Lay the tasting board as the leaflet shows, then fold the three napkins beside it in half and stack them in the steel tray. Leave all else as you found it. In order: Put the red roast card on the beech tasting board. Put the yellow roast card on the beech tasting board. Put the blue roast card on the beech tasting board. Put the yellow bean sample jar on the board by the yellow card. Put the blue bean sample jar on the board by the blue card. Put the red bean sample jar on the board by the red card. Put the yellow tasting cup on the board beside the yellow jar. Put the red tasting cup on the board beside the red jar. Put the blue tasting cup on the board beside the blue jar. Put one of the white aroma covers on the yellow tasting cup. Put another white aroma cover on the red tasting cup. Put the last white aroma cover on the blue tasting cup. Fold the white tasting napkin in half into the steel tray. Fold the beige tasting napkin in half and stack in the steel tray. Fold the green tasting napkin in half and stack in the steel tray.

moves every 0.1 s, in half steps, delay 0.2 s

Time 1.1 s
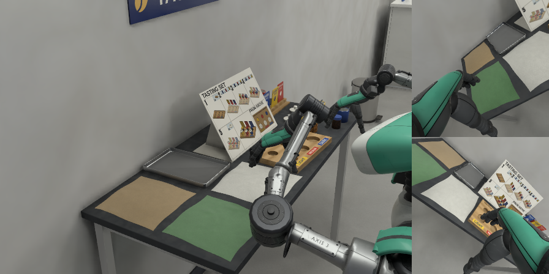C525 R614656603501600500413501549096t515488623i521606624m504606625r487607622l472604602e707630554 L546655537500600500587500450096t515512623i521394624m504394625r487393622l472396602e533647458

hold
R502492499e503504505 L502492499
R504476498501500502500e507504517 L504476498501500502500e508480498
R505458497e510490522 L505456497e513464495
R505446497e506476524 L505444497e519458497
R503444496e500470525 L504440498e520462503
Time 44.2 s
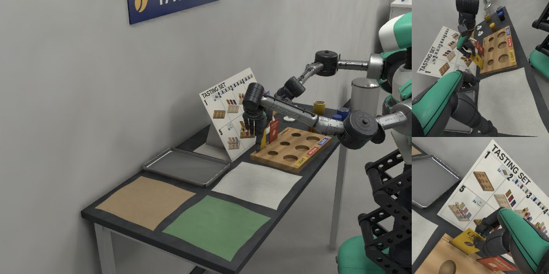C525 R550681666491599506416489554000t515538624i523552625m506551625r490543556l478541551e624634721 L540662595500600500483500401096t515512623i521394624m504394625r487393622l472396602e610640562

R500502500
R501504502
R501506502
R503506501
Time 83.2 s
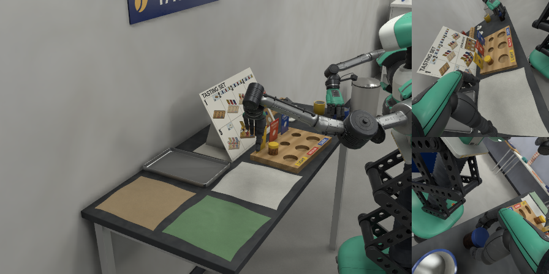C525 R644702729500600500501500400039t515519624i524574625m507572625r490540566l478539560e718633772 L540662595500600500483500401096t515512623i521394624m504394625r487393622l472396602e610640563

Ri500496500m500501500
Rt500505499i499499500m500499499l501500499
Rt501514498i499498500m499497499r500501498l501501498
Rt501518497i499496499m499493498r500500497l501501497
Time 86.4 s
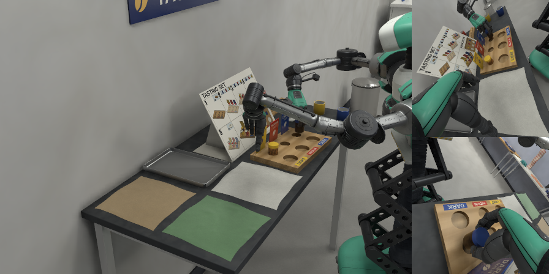C525 R595691699500600500509500400033t515522624i524570625m506570625r490543556l478542551e660643767 L540662595500600500483500401096t515512623i521394624m504394625r487393622l472396602e610640562

R498510501t500517496
R500504500
hold
hold
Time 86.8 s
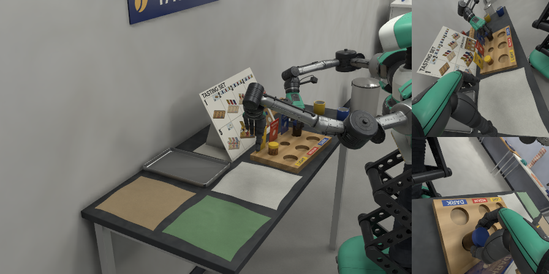C525 R593694699499600500509500400033t515522624i524570625m506570625r490543556l478542551e659644766 L540662595500600500483500401096t515512623i521394624m504394625r487393622l472396602e610640562

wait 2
R500500500
R498500501
R498502501500498500500
R498502501
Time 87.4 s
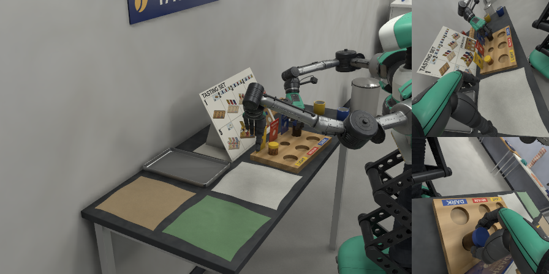C525 R593695699499600500509500400033t514522624i524570625m506570625r490543556l478542551e659644766 L540662595500600500483500401096t515512623i521394624m504394625r487393622l472396602e610640562

R500504500
R500506500
R500508500
R500508500
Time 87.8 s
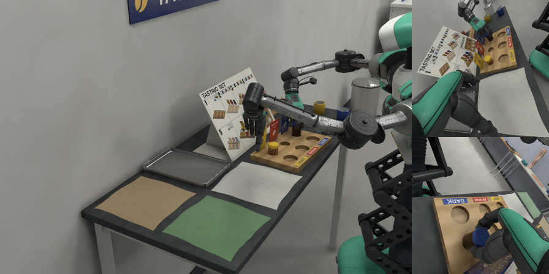C525 R593696699499600500510500400033t514522624i524570625m506570625r490543556l478542551e658645766 L540662595500600500483500401096t515512623i521394624m504394625r487393622l472396602e610640562

R500506500
R500506500
R502506499
R502508499
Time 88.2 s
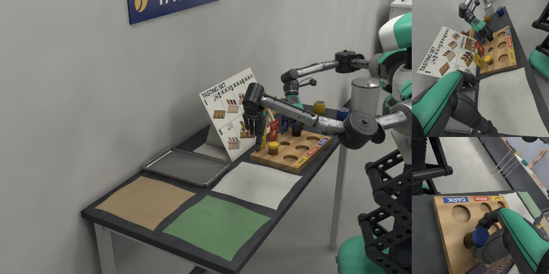C525 R593697699499600500510500400033t514522624i524570625m506570625r490543556l478542551e658645766 L540662595500600500483500401096t515512623i521394624m504394625r487393622l472396602e610640562

R500508500
R499508498
R499506498
R500504500
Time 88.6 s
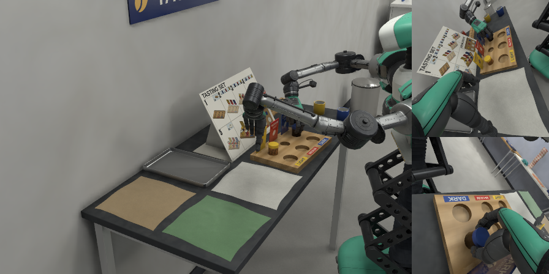C525 R593699699499600500510500400033t514522624i524570625m506570625r490543556l478542551e658646766 L540662595500600500483500401096t515512623i521394624m504394625r487393622l472396602e610640562

hold
R500502500
R500504500
hold
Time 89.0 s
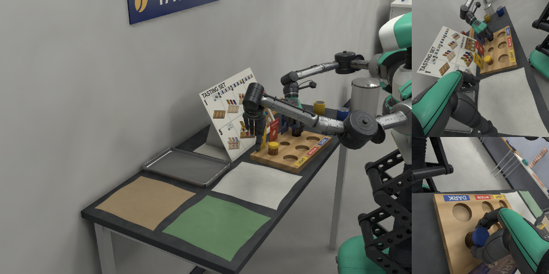C525 R593700699499600500510500400033t514522624i524570625m506570625r490543556l478542551e658646766 L540662595500600500483500401096t515512623i521394624m504394625r487393622l472396602e610640562

R500504500
hold
R500500500
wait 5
Rt502516497
Rt501508499i500497500m500496499
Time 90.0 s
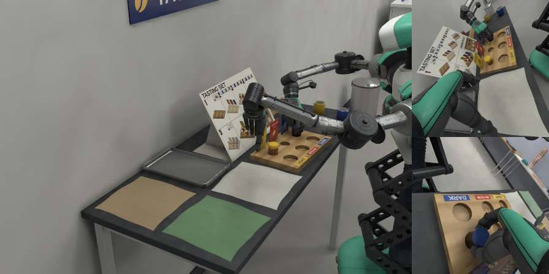C525 R593700699499600500510500400033t514521624i524569625m506569625r490543556l478542551e658647766 L540662595500600500483500401096t515512623i521394624m504394625r487393622l472396602e610640562

Rt500499500i500501500m500500501
Rm500501500
Rt500499500i500502500m500502500
Rt500499500i500502500m500502499
Rt500497500i500504500m500503500
Rt500491500i500509500m500509500r500499502l500500502
Rt501490500i500511500m500512500r500498506l500499504
Rr500499504l501497504
Rr500499507l501498505
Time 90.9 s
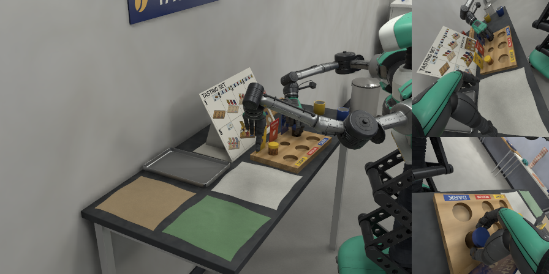C525 R593700699499600500510500400044t514516624i524575625m506575625r490543556l478542551e658647766 L540662595500600500483500401096t515512623i521394624m504394625r487393622l472396602e610640562

Rt500499500i500502500l500500503
Rr500499505l500500503
hold
Rl501499502
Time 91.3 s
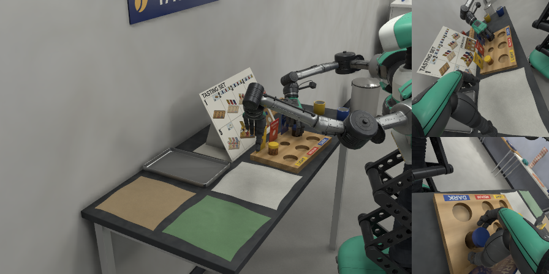C525 R593700699499600500510500400060t515509624i524584625m506584625r490541563l478539557e658647766 L540662595500600500483500401096t515512623i521394624m504394625r487393622l472396602e610640562

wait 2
R500494500t500498500i500502500m500502500
R500486500
R502476499
R502468499
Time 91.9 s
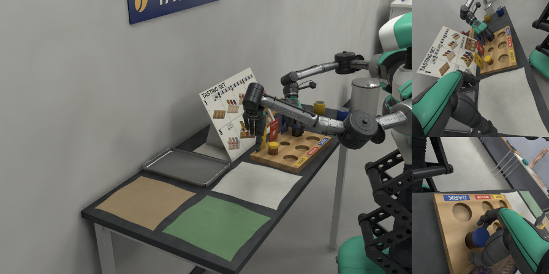C525 R593700699499600500510500400061t515509624i524585625m506585625r490540566l479539559e658646766 L540662595500600500483500401096t515512623i521394624m504394625r487393622l472396602e610640562

R504458503
R511454508500502500500
R528462523500508500500
R544474540500514500500
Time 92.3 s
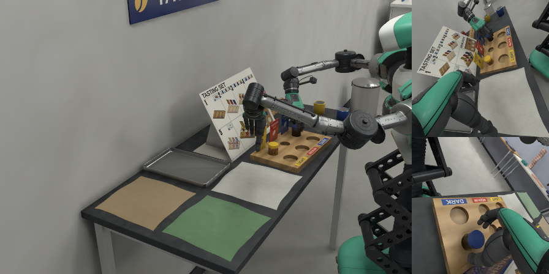C525 R593693699499600500510500400064t515507624i524586625m506586625r490540566l479539559e658645766 L540662595500600500483500401096t515512623i521394624m504394625r487393622l472396602e610640562

R554482555499518498500
R556486563499520498500
R543490568500524500500
R524492571500526500500
